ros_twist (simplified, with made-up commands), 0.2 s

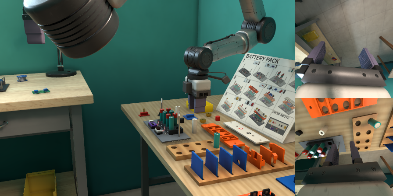R 123 -182 127, 0 0 -100, -51 86 0, 33. L 442 193 394, 0 0 -100, 0 100 0, 94. Base. Camera 56 836 439, 22 -94 -26, -97 -23 -1

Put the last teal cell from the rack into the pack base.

right_twist: {linear: {x: -0.164, y: 0.173, z: -0.011}, angular: {x: 0.00, y: 0.00, z: 0.00}}
right_gripper: {position: 0.033}
left_twist: {linear: {x: 0.000, y: 0.000, z: 0.000}, angular: {x: 0.00, y: 0.00, z: 0.00}}
left_gripper: {position: 0.094}
cmd_vel: {linear: {x: 0.000, y: 0.000}, angular: {z: 0.00}}
